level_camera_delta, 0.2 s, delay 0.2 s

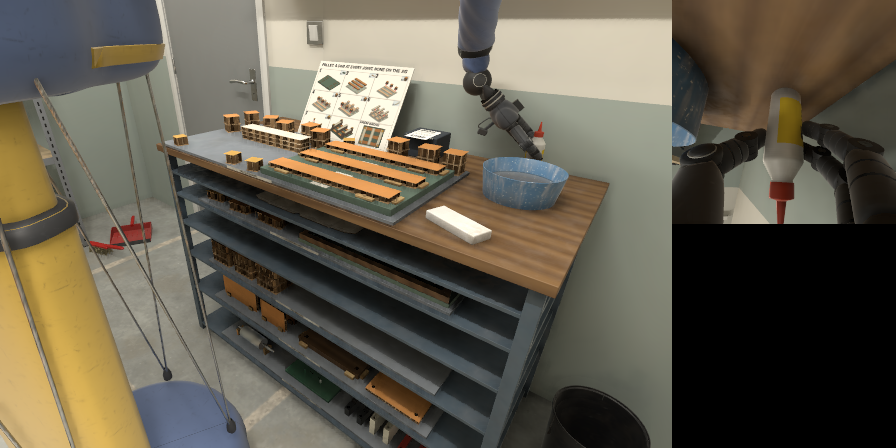R 579 315 1071, 68 69 -24, 32 0 95, 37, tips 0 -31 176, 15 31 178, -15 26 178. Base. Camera 1267, 0 46 89, 100 -1 0

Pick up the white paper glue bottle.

R484431504500496500485t500513496i500489497m500489497 B500500500
